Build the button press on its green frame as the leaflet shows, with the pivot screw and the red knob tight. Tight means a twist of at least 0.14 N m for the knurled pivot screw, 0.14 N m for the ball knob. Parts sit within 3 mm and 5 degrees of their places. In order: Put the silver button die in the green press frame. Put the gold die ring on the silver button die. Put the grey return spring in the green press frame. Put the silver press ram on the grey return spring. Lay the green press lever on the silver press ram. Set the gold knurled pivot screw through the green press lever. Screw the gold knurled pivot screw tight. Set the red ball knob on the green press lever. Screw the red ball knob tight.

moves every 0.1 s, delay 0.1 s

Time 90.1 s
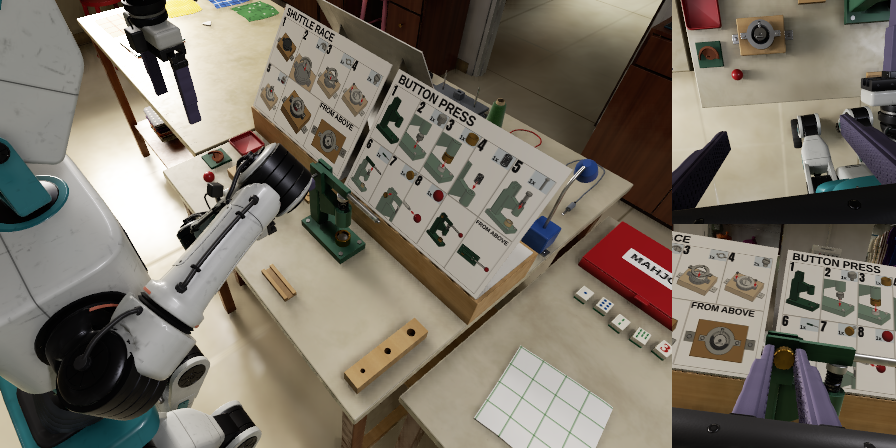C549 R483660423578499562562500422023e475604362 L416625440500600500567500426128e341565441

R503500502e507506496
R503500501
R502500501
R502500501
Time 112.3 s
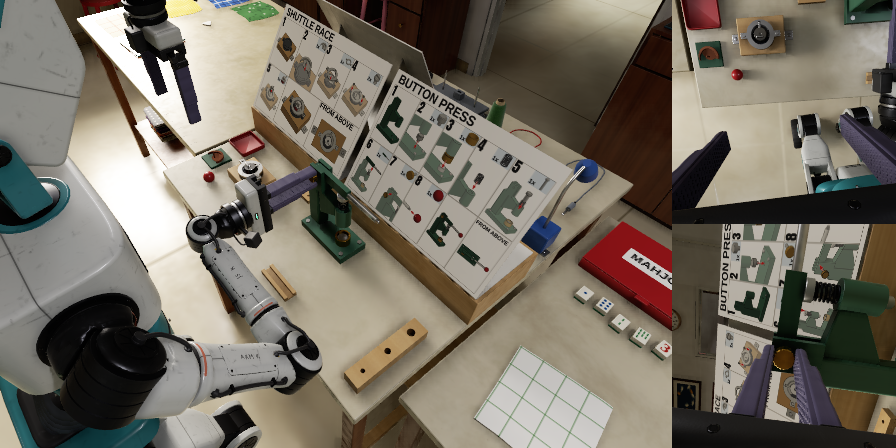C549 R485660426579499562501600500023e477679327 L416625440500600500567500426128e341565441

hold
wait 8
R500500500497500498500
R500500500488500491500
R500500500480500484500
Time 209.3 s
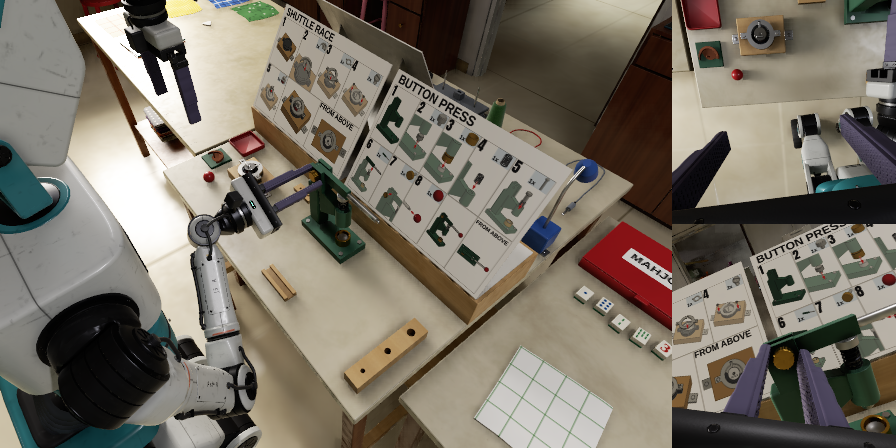C549 R486660426579499561553551432037e448695320 L416625440500600500567500426128e341565441

hold
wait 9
Re517495502
Re532490505
Re535487506
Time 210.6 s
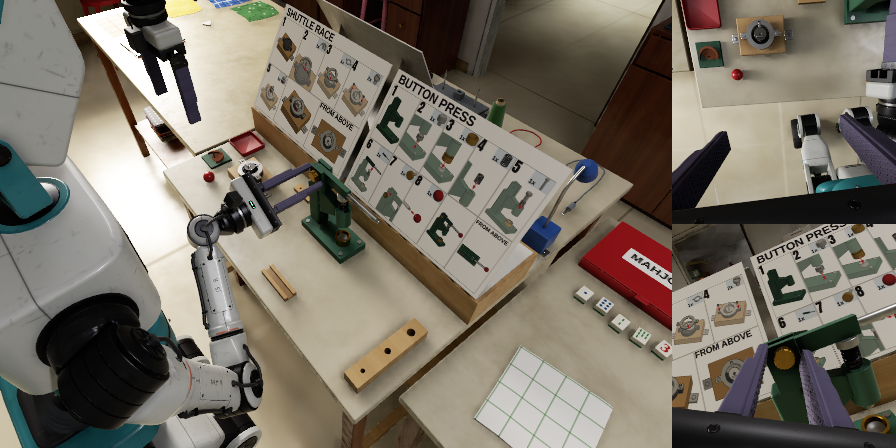C549 R486660426579499561553551432037e451694321 L416625440500600500567500426128e341565441

Re533485507
Re532483508
Re524486507
hold
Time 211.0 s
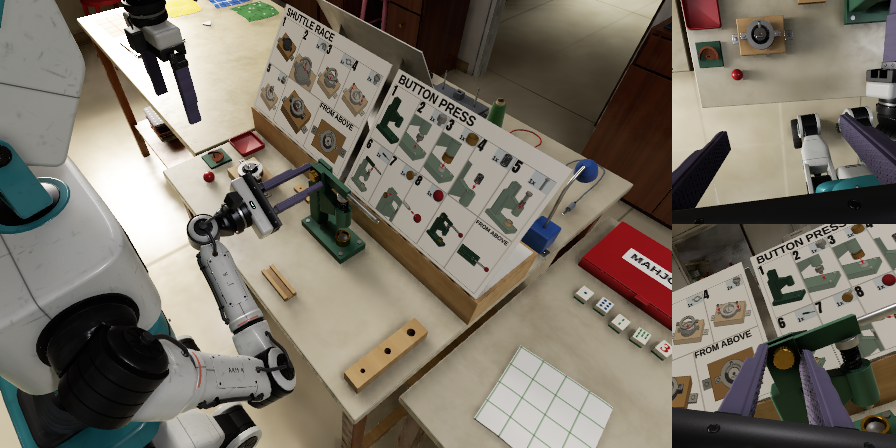C549 R486660426579498561553551432037e466688324 L416625440500600500567500426128e341566441

hold
hold
R500500500498500499500
R500500500490500492500
R500500500481500485500
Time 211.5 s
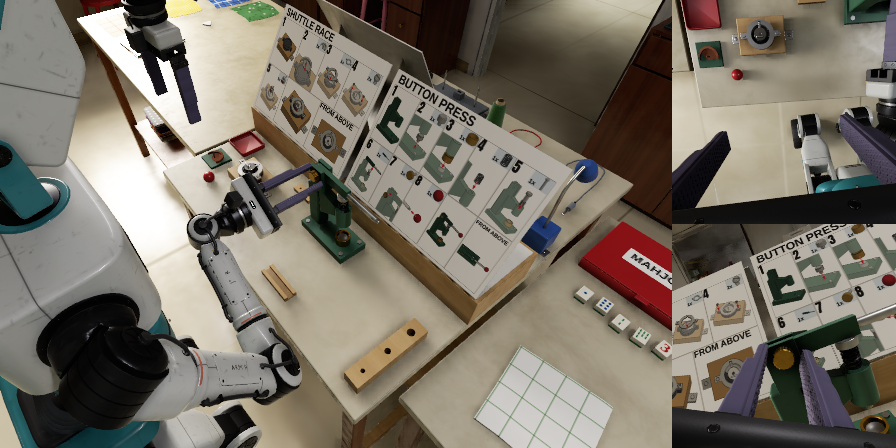C549 R486661426579499561553550431037e468686325 L416625440500600500567500426128e341566441

R500500500477500482500
R500500500476500482500
R500499501476500482500
R500500501476500482500
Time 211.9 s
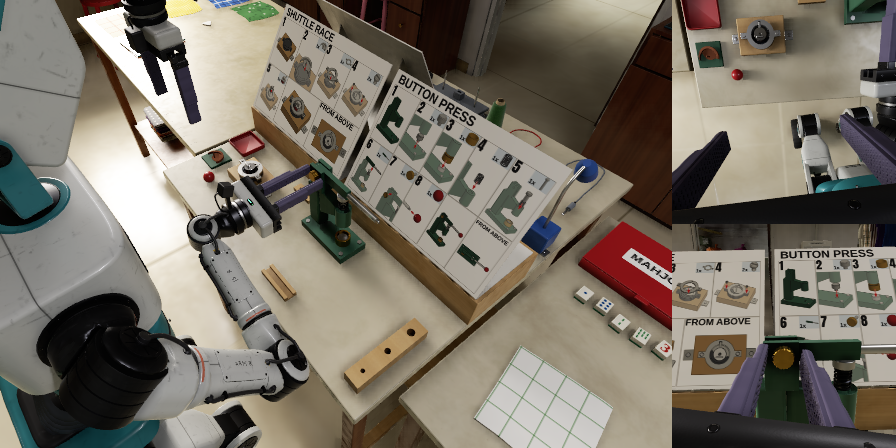C549 R486660426579498561561511422037e472683326 L416625440500600500567500426128e341566441

R500500500476501482500
R500501500476500482500
R500500500476500482500
R500500500476500482500
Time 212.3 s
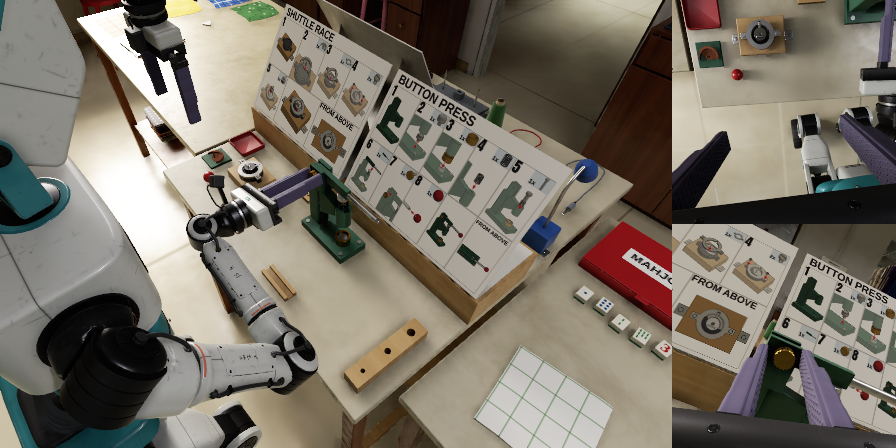C549 R486660426579499562558465426037e476680327 L416625440500600500567500426128e341566441

R500500500476500482500
R500499500476500482500
R500500500476501482500
R500500500476501482500
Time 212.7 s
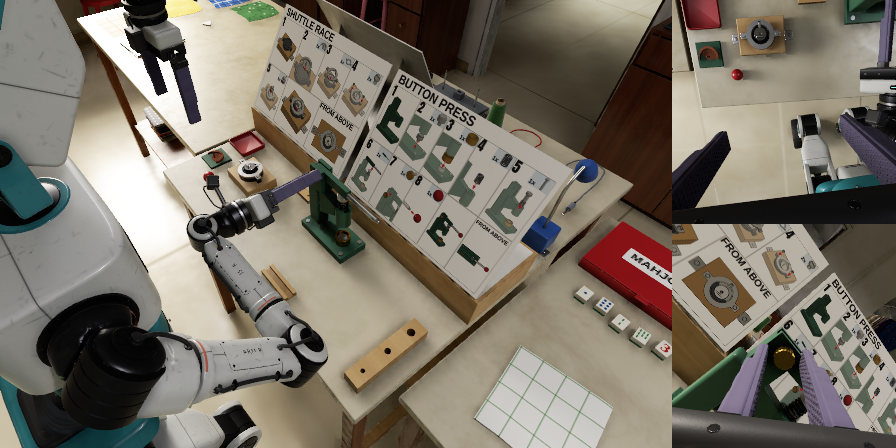C549 R486660426578500562542427446037e480675329 L416625440500600500567500426128e341566441

R500500500476500482500
R500500500476500482500
R500500500476500482500
R500500500477500482500
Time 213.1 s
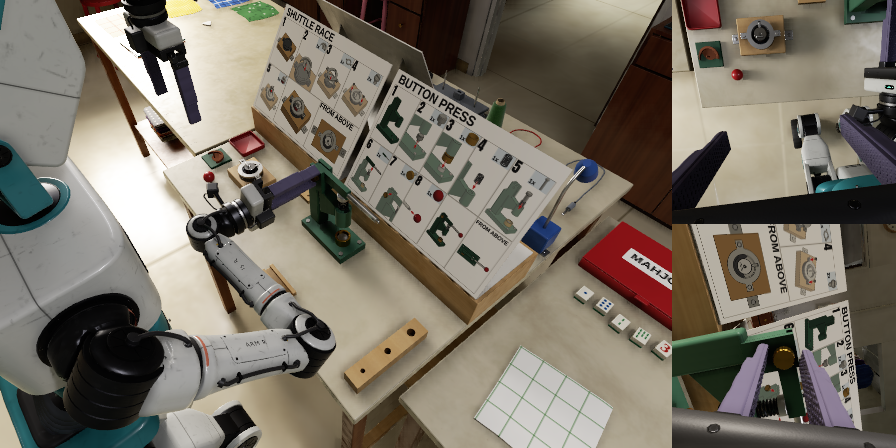C549 R486660426579500562518404477037e484671331 L416625440500600500567500426128e341566441

R500500500477500482500
R500501500476500483500
R500500500476500482500
R501500500476500482500
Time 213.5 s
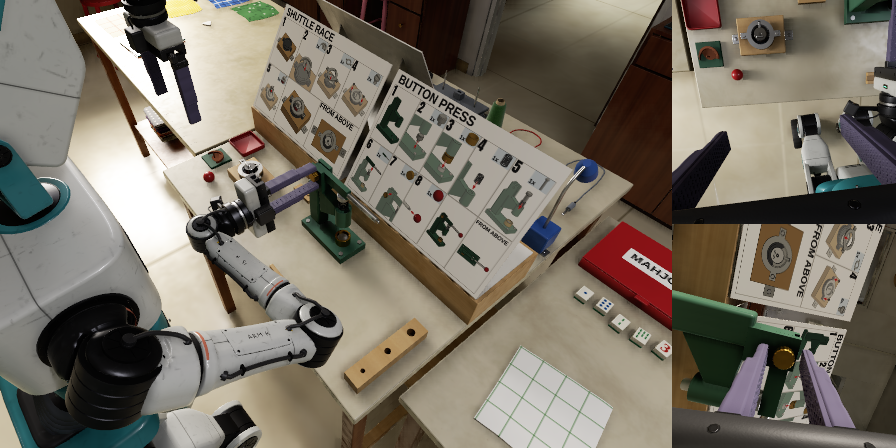C549 R486660426579500562490401513037e487665333 L416625440500600500567500426128e341566441

R500500500476500482500
R500500500476500482500
R500500500476501482500
R500500500476501482500
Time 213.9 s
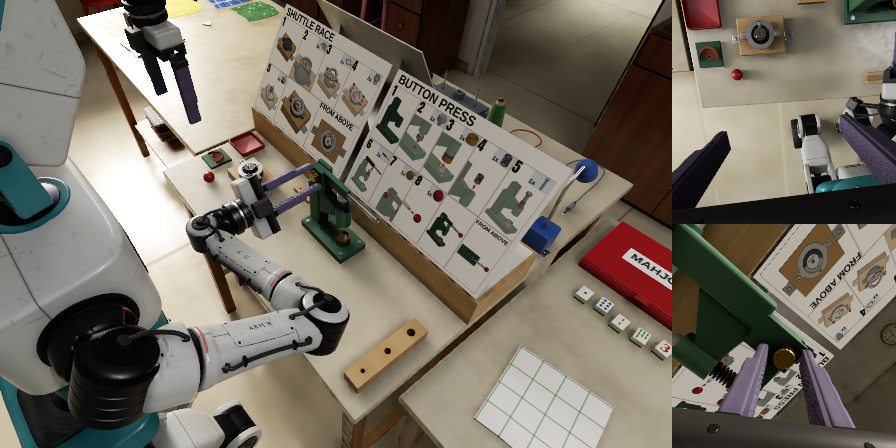C549 R486660426579501561464419547037e490659336 L416625440500600500567500426128e341566441

R500500501478500484500
R500500501487500490500
hold
hold
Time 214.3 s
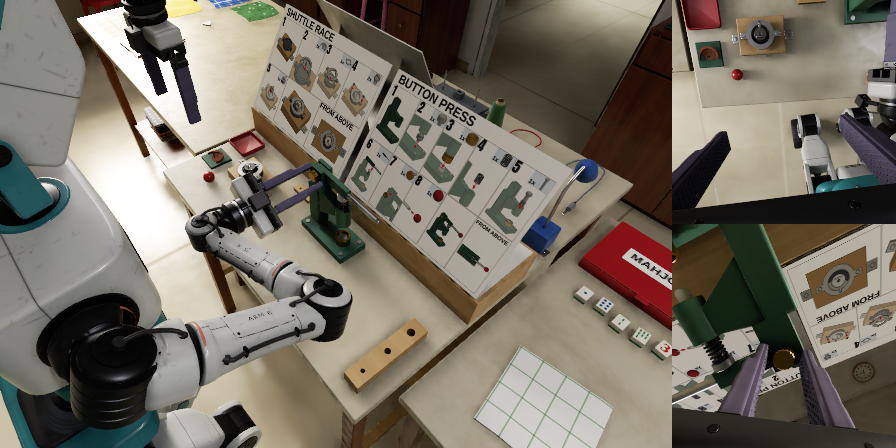C549 R485660426579501561449447567037e491654339 L416625440500600500567500426128e341566441

hold
hold
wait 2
R499500500500499500496
hold
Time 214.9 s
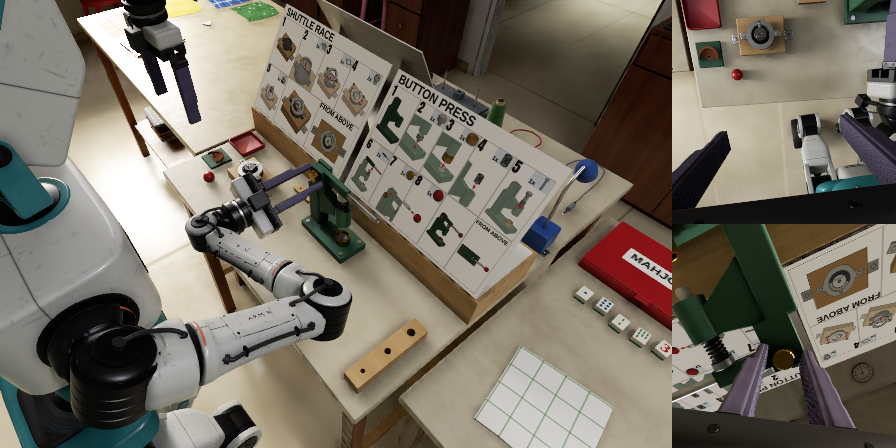C549 R485660426579500561449447567037e491654339 L416625440500600500567500426128e341566441

hold
hold
R501500500500501500496
hold
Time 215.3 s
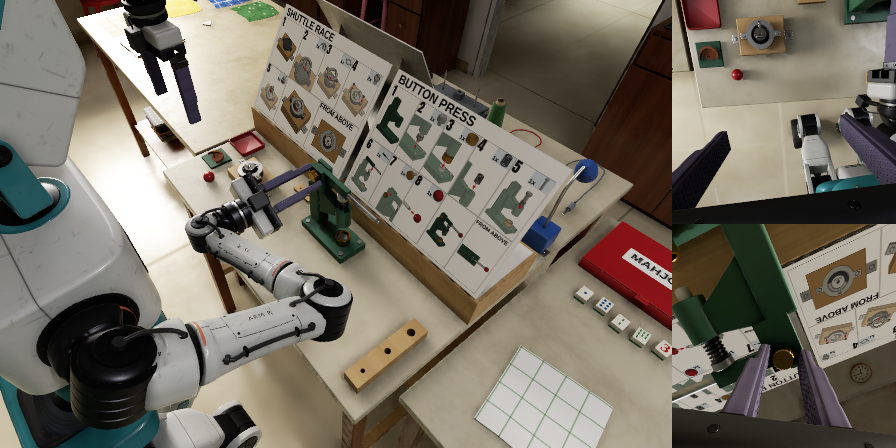C549 R485660426579500561448447567030e491654339 L416625440500600500567500426128e341566441

R500500500500500500496
hold
R500500500500500500496
hold
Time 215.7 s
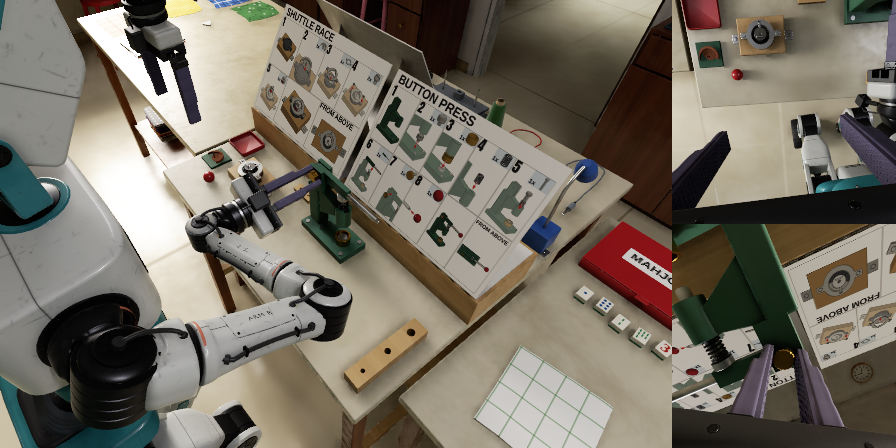C549 R485660426579500561449447567024e491654339 L416625440500600500567500426128e341566441

R500500500500500500496
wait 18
R500500500506500505500
R500499500518500514500
R500499500526500520500
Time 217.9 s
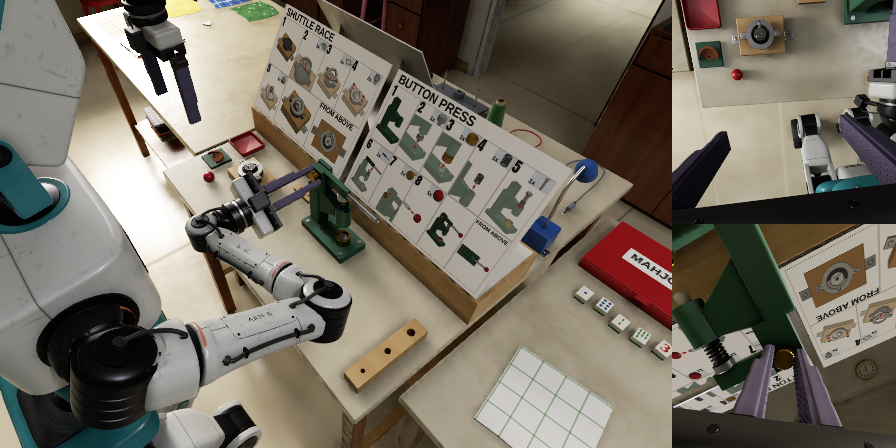C549 R485660426579501561452439563023e491655338 L416625440500600500567500426128e341566441

R499499500529500522500
R500499500529500522500
R500499500529500521500
R500499500529500521500
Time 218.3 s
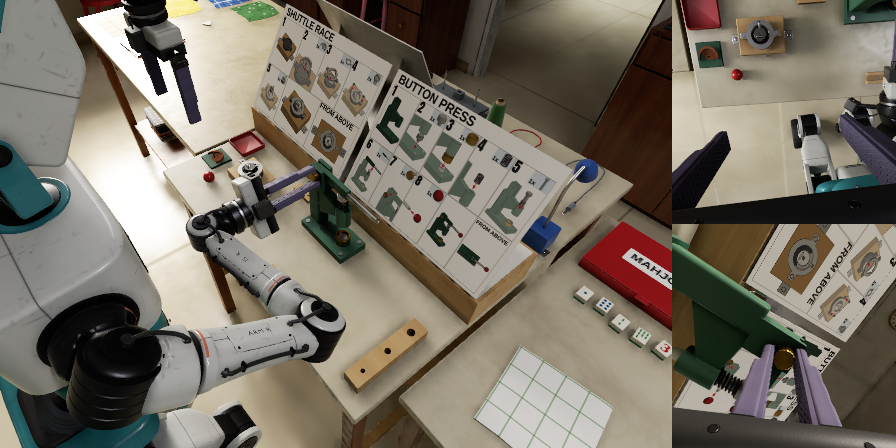C549 R486660426579501561479407529023e488664334 L416625440500600500567500426128e341566441

R500499500529500522500
R500499500529500522500
R500499500529500521500
R500499500529500521500
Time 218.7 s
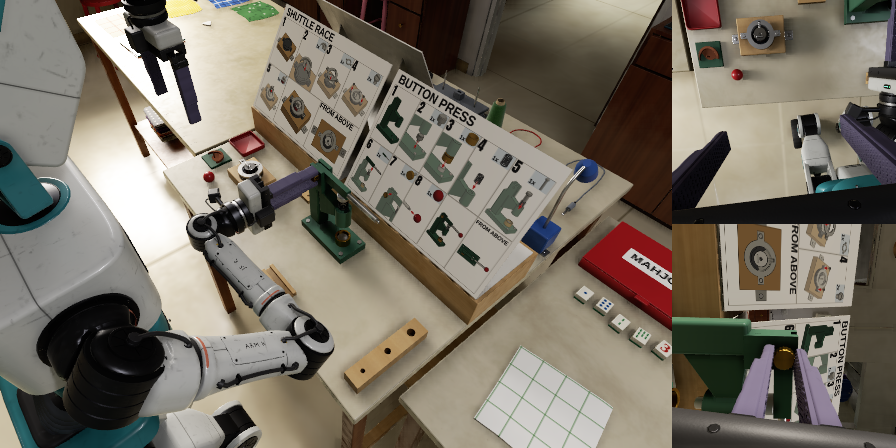C549 R486660426579501562512402485023e483672331 L416625440500600500567500426128e341566441

R500499500529500521500
R500499500529500522500
R500499500529500522500
R500499500529500521500
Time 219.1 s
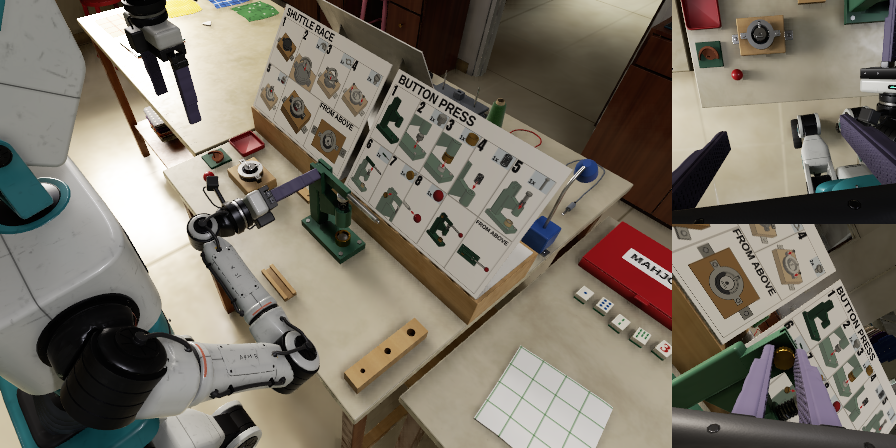C549 R486660426579500562542426447023e476680327 L416625440500600500567500426128e341566441

R500499500529500521500
R500499500529500521500
R500499500529500522500
R500499500529500522500
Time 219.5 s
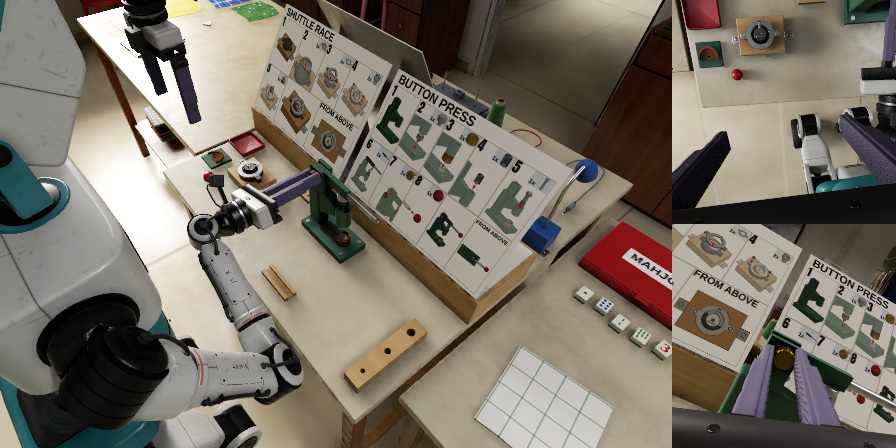C549 R486660426579499561559473424023e469686325 L416625440500600500567500426128e341566441

R500499500529500521500
R500499500529500521500
R500500500529500521500
R500500500529500522500
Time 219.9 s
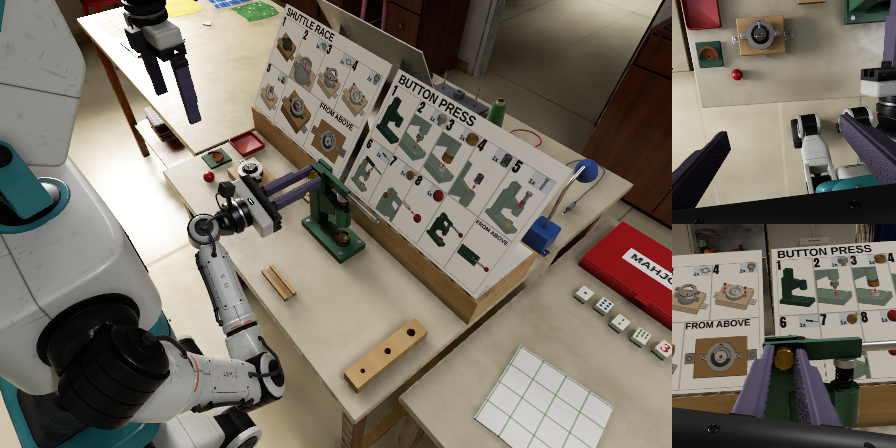C549 R486660426579499561559528424023e461690323 L416625440500600500567500426128e341566441

R500500500528500522500
R500500500528500521500
R500500500529500521500
R500500500529500522500
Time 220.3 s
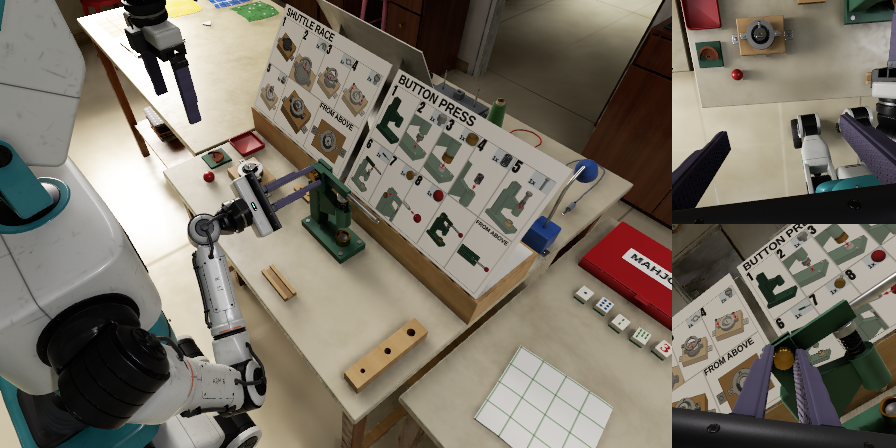C549 R486660426580499560542573446024e452694321 L416625440500600500567500426128e341566441

R500500500529499522500
R500500500500500500500
hold
hold
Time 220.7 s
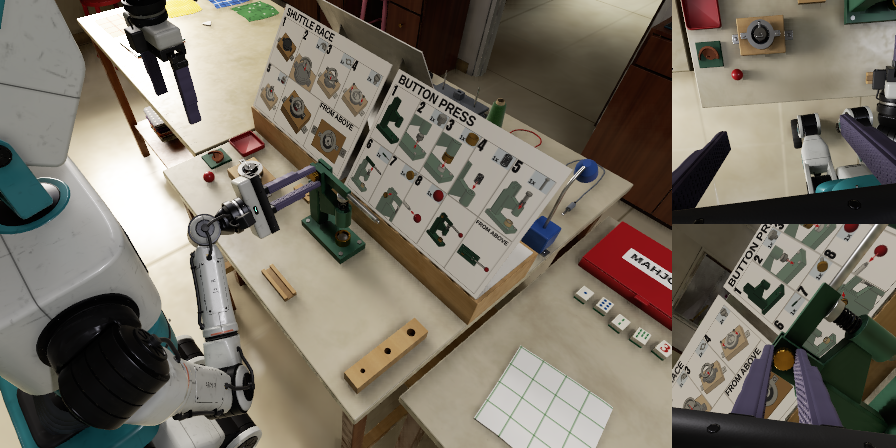C549 R486660426580499560531586460024e447695321 L416625440500600500567500426128e341566441

hold
hold
R500500500500500500514
hold
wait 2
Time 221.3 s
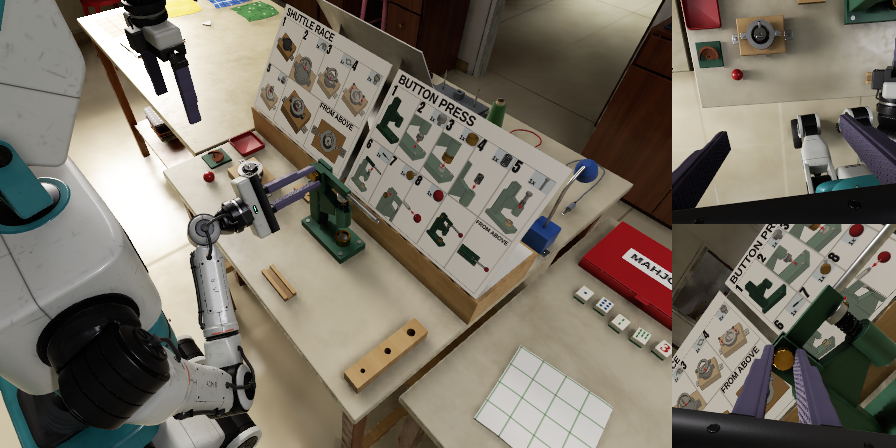C549 R486660426580499560531586460034e447695321 L416625440500600500567500426128e341566441

hold
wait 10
Re517495502
Re532490505
Re535487506
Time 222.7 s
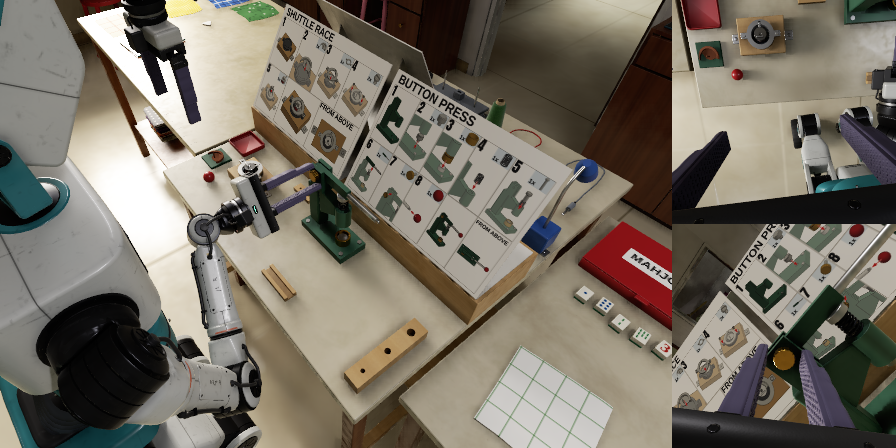C549 R486660426580499560531586460037e450694321 L416625440500600500567500426128e341566441

Re533486507
Re532483508
Re525486507
hold
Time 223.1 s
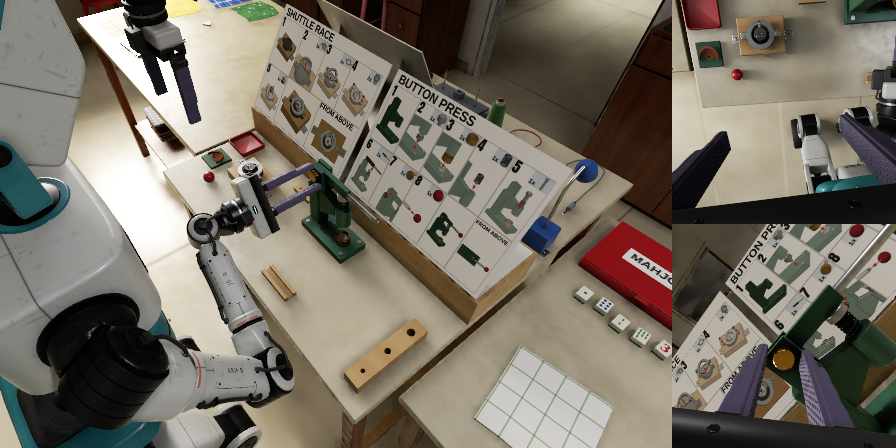C549 R486660426580499560532586460037e465688324 L416625440500600500567500426128e341566441

hold
hold
hold
R500500500498500499500
R500500500491500493500
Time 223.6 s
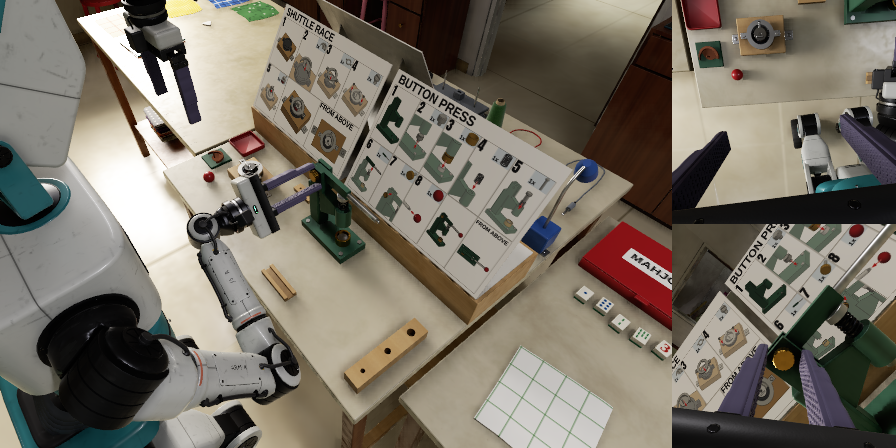C549 R486660426580499560531586460037e468686325 L416625440500600500567500426128e341566441

R500500500483500487500
R500500500478500484500
R500500501478500483500
R499500501478500483500
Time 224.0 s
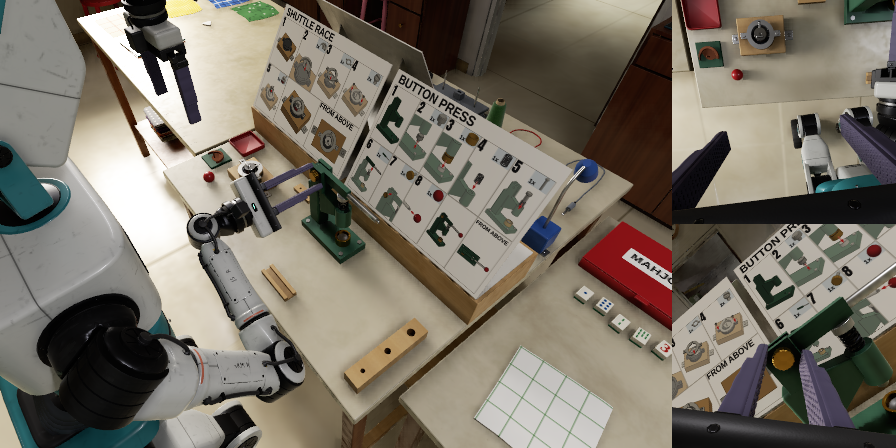C549 R486660426580499560544569442037e470685326 L416625440500600500567500426128e341566441

R500500500478500483500
R500500500478500484500
R501500500478500484500
R500501500478500484500
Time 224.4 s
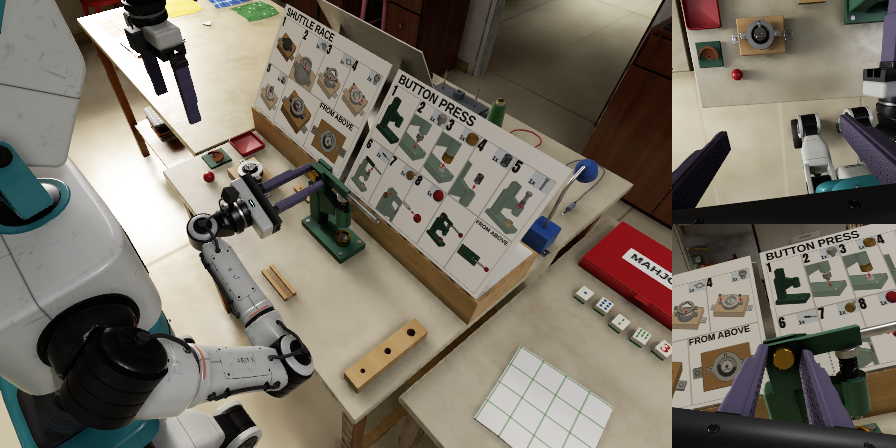C549 R486660426579499561558532425037e474682327 L416625440500600500567500426128e341566441

R500500500479500483500
R500499500479500483500
R500500500478501484500
R500500500478501484500
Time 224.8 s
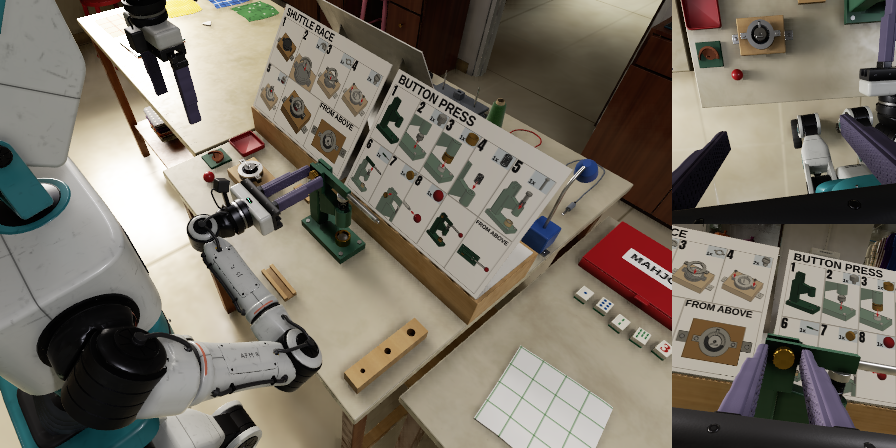C549 R486660426579498561561491421037e478678328 L416625440500600500567500426128e341566441

R500500500478500484500
R500500500478500484500
R500500500478500484500
R500500501478500483500
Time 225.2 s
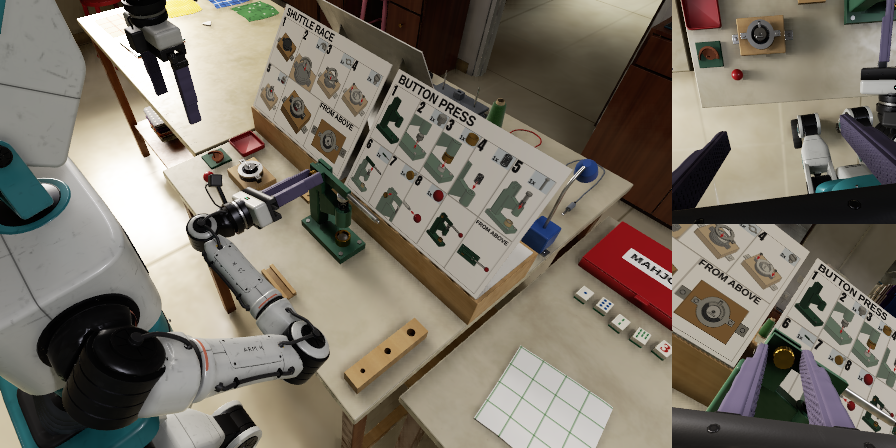C549 R486660426579499561553451431037e481674330 L416625440500600500567500426128e341566441

R500500500479500483500
R500500500479500484500
R500499500478500484500
R500500500478500484500
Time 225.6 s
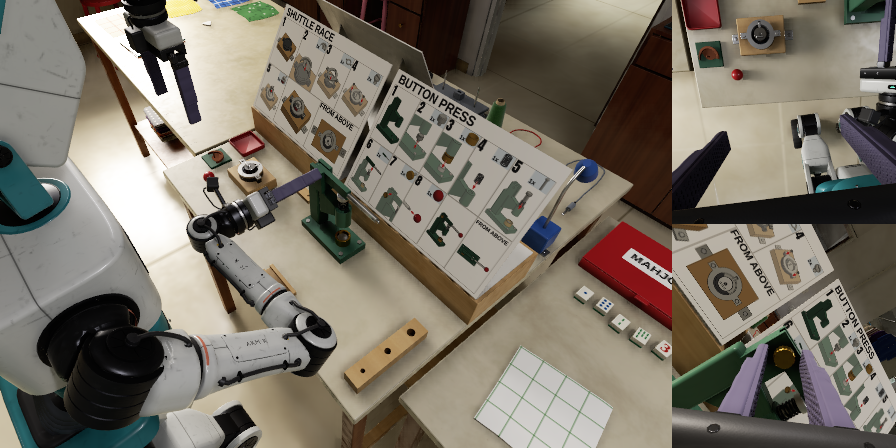C549 R486660426579499562536420453037e484670332 L416625440500600500567500426128e341566441

R500500500478500484500
R500500500478500483500
R500500500478500483500
R500500500479500484500
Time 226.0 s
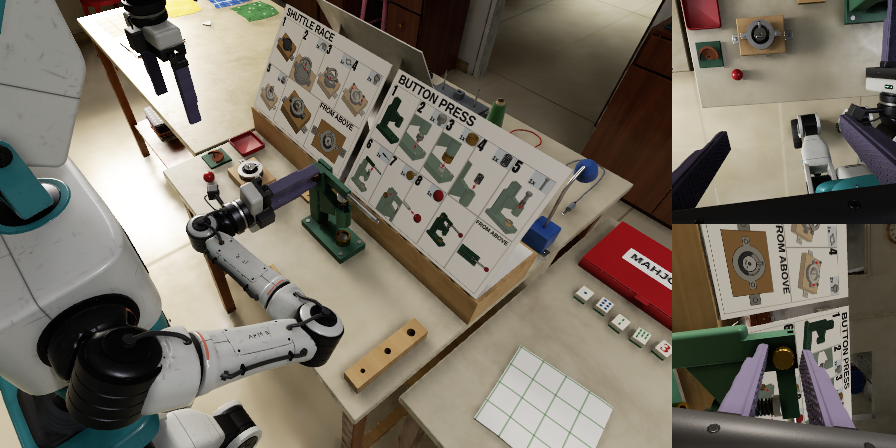C549 R486660426578500562513402483037e487665334 L416625440500600500567500426128e341566441

R500500501479500484500
R500500500478500484500
R500500500478501484500
R500500500478500483500
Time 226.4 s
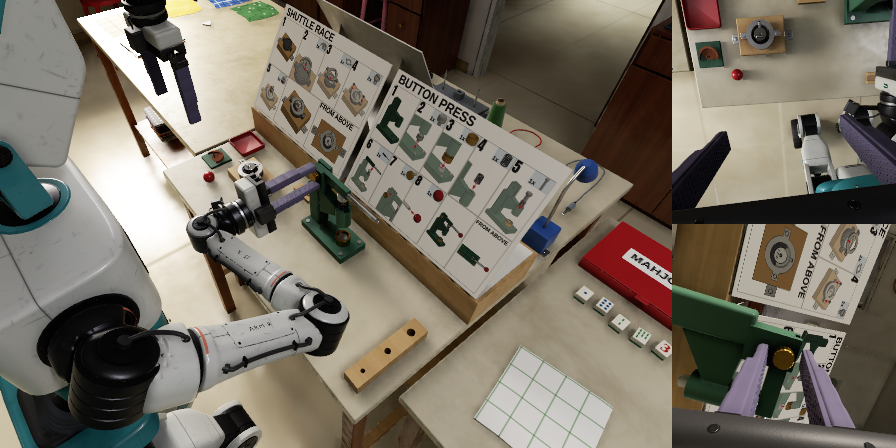C549 R486660426579500562488402516037e490660336 L416625440500600500567500426128e341566441

R500500500480500484500
R500500500488500491500
hold
hold
